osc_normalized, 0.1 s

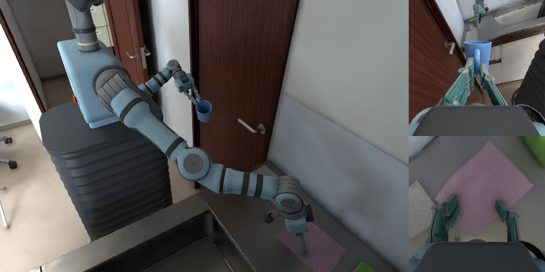R 380 -676 20, 33 -17 -93, -58 -82 -5, 78. L 410 5 132, 2 -94 -34, -96 7 -26, 10. Camera -91 -896 745, 40 67 -62, 86 -51 0

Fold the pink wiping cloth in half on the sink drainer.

[0.001, -0.004, -0.013, 0.000, 0.000, 0.000, -0.29, -0.001, 0.002, 0.001, 0.000, 0.000, 0.000, 1.00]
